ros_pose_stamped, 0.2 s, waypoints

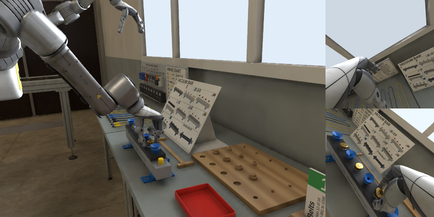R 474 -525 94, 0 -2 -100, 99 16 0, 21, tips 14 24 134, 16 77 136, 7 47 79, -11 44 71. L 674 -30 506, 0 0 -100, -100 0 0, 104, tips 9 10 133, 25 -112 135, 6 -113 135, -11 -113 131. Camera 85 -1242 415, 51 82 -24, 84 -54 -5
right_pose: {position: {x: 0.4735, y: -0.5250, z: 0.0939}, orientation: {x: 0.648, y: 0.762, z: -0.006, w: 0.004}}
right_gripper: {position: 0.0214}
right_thumb: {thumb_x: 0.0143, thumb_y: 0.0244, thumb_z: 0.1341}
right_index: {index_x: 0.0161, index_y: 0.0773, index_z: 0.1357}
right_middle: {middle_x: 0.0068, middle_y: 0.0466, middle_z: 0.0795}
right_ring: {ring_x: -0.0106, ring_y: 0.0438, ring_z: 0.0713}
left_pose: {position: {x: 0.6737, y: -0.0298, z: 0.5057}, orientation: {x: -0.707, y: 0.707, z: 0.001, w: 0.000}}
left_gripper: {position: 0.1037}
left_thumb: {thumb_x: 0.0088, thumb_y: 0.0099, thumb_z: 0.1331}
left_index: {index_x: 0.0249, index_y: -0.1125, index_z: 0.1348}
left_middle: {middle_x: 0.0065, middle_y: -0.1126, middle_z: 0.1353}
left_ring: {ring_x: -0.0114, ring_y: -0.1132, ring_z: 0.1313}

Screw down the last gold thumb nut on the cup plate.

right_pose: {position: {x: 0.4753, y: -0.5266, z: 0.0952}, orientation: {x: 0.576, y: 0.818, z: -0.002, w: 0.006}}
right_gripper: {position: 0.0213}
right_thumb: {thumb_x: 0.0141, thumb_y: 0.0243, thumb_z: 0.1341}
right_index: {index_x: 0.0159, index_y: 0.0768, index_z: 0.1356}
right_middle: {middle_x: 0.0066, middle_y: 0.0468, middle_z: 0.0798}
right_ring: {ring_x: -0.0106, ring_y: 0.0439, ring_z: 0.0709}
left_pose: {position: {x: 0.6738, y: -0.0298, z: 0.5057}, orientation: {x: -0.707, y: 0.707, z: 0.001, w: 0.000}}
